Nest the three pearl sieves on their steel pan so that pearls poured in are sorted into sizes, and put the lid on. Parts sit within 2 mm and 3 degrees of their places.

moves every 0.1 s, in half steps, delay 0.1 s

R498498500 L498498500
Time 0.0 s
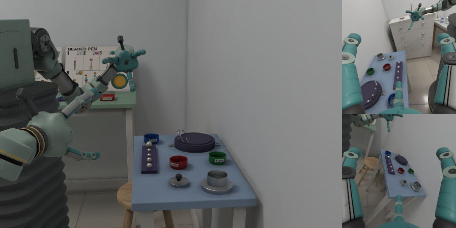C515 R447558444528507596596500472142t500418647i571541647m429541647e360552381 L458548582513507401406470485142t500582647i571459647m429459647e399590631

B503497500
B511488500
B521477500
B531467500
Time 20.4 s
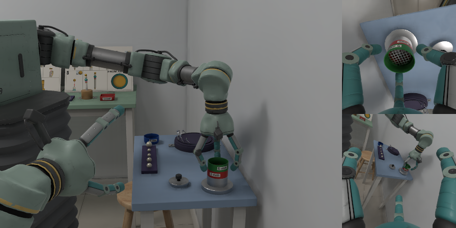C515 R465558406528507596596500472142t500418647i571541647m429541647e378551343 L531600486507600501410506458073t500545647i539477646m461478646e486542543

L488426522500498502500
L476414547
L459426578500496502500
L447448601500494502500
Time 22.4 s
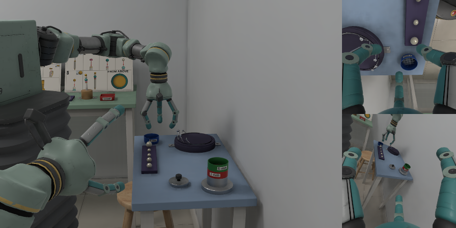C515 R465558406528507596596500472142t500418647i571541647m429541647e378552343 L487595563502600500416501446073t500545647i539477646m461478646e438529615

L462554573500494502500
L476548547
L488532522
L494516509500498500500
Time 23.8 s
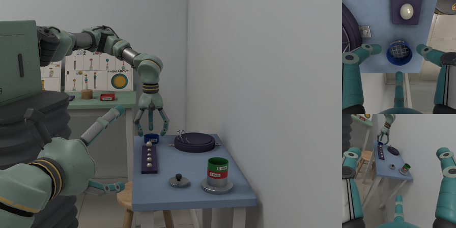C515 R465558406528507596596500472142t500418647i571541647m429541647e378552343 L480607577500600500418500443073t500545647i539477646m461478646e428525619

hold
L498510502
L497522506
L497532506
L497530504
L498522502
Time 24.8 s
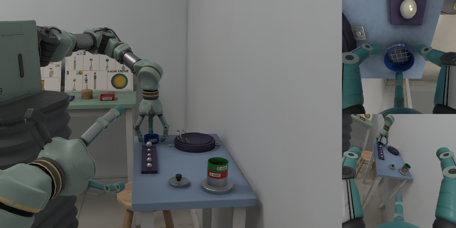C515 R465558406528507596596500472142t500418647i571541647m429541647e378552343 L480613578500600500418500443073t500545647i539477646m461478646e429527619

Lt500488500m511506500
Lt500489500i490506500m510505500
Lt500498500i500500501m501500500
Lt500497499i497502499m504502499
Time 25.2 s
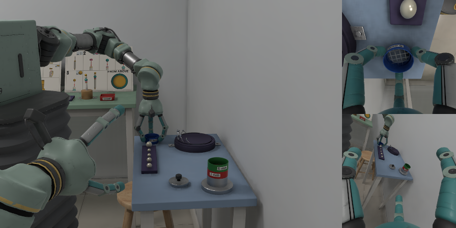C515 R465558406528507596596500472142t500418647i571541647m429541647e378552343 L480613578500600500418500443054t500534647i531482647m469483647e429527619

Lt500494497i492505497m509505497
L498498500t500491497i488507496m512507496
hold
hold
L498476502
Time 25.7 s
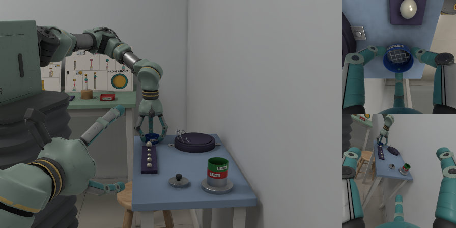C515 R465558406528507596596500472142t500418647i571541647m429541647e378552343 L480613578500600500418500443053t500533646i531482646m470483646e429527619

L500454498
L512422478
L524406451
L542406418
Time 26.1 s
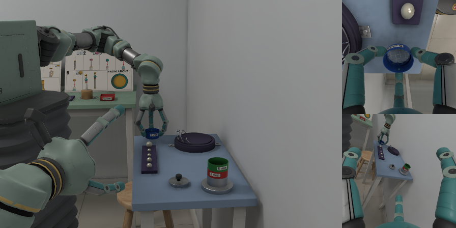C515 R465558406528507596596500472142t500418647i571541647m429541647e378552343 L481606577500600500418500443053t500533646i531482646m470483646e428525619

L554420395
L561436376
L564446369e625538419
L564454369
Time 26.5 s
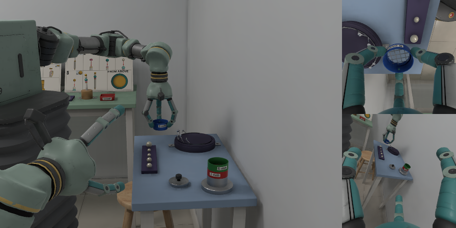C515 R465558406528507596596500472142t500418647i571541647m429541647e378552343 L490593560500600500418500443053t500533646i531482646m470483646e440530614

L564460373
L564468373
L566476369
L567480367
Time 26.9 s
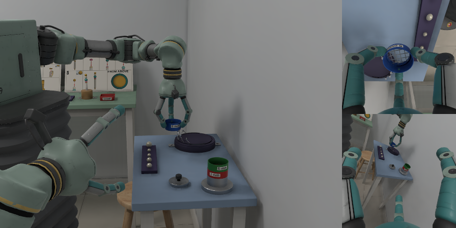C515 R465558406528507596596500472142t500418647i571541647m429541647e378551343 L501587540500600500418500443053t500533646i531482646m470483646e459534600

L567482365
L567482365
L567484365
L569492365
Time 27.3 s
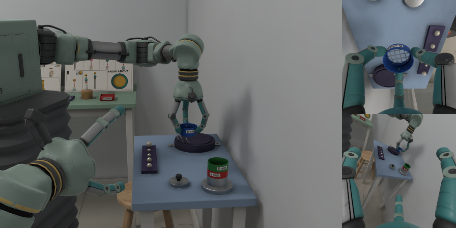C515 R465558406528507596596500472142t500418647i571541647m429541647e378551343 L513585518500600500418500443053t500533646i531482646m470483646e474535580

L567500367
L566512371
L560518380e532510355
L548526405
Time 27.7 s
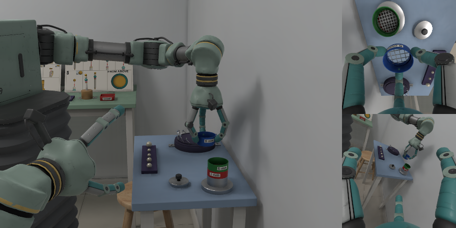C515 R465558406528507596596500472142t500418647i571541647m429541647e378551343 L524585497500600500418500443053t500533646i531482646m470483646e484533558

L531530434
L516524466
hold
hold
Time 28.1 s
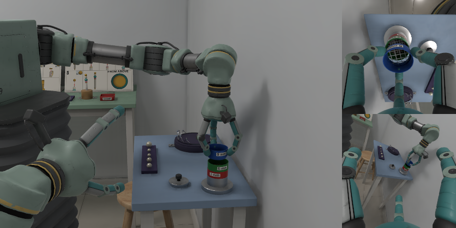C515 R465559405528507596596500472142t500418647i571541647m429541647e378551343 L530590486500600500418500443053t500533646i531482646m470483646e487536542

hold
hold
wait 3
L497498506
hold
